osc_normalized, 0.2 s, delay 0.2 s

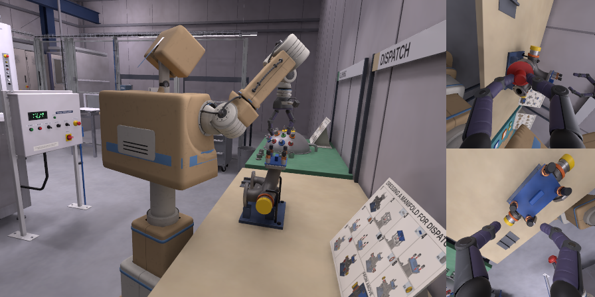R 376 -320 353, 0 0 -100, -87 50 0, 70, tips 0 -43 145, 0 43 146. L 352 36 202, 26 -83 -50, 37 -39 84, 16, tips 0 16 146, 0 -17 146. Base. Camera -700 -733 523, 82 53 -22, 55 -83 4

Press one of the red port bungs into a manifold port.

[0.001, -0.002, -0.001, 0.000, 0.000, 0.000, -0.11, 0.000, 0.000, 0.000, 0.000, 0.000, 0.000, -0.020, -0.245, -0.149, -0.174, -0.165, -0.023, 0.98, 0.000, 0.000, 0.000, 0.000, 0.000, 0.000, 0.000, 0.000, 0.000]
